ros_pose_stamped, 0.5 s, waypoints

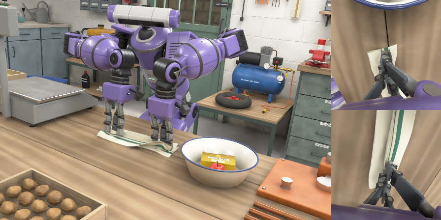R 619 216 829, 15 1 -99, 98 9 15, 0. L 598 407 825, -4 -1 -100, 99 10 -4, 0. Camera 1435 913 1264, -81 -49 -31, -53 84 7
right_pose: {position: {x: 0.6186, y: 0.2158, z: 0.8294}, orientation: {x: 0.671, y: 0.737, z: 0.056, w: 0.053}}
right_gripper: {position: 0.0000}
left_pose: {position: {x: 0.5984, y: 0.4074, z: 0.8250}, orientation: {x: -0.671, y: -0.741, z: 0.016, w: 0.010}}
left_gripper: {position: 0.0000}

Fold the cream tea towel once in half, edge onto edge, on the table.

right_pose: {position: {x: 0.6197, y: 0.2141, z: 0.8214}, orientation: {x: 0.672, y: 0.740, z: -0.015, w: -0.012}}
right_gripper: {position: 0.0010}
left_pose: {position: {x: 0.5978, y: 0.4092, z: 0.8209}, orientation: {x: -0.669, y: -0.743, z: 0.014, w: 0.015}}
